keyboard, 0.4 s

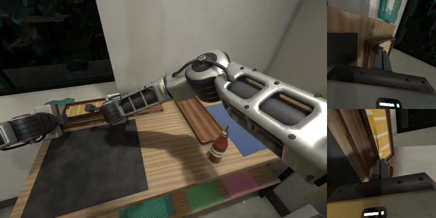R -197 399 487, -22 57 79, -16 -82 55, 2. L -401 395 417, -22 57 79, -16 -82 55, 2. Base. Camera 1239, 0 64 77, 100 0 0

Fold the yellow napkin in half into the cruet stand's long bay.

R> d2 f4 s8 x2 L> d2 f5 s9 x2
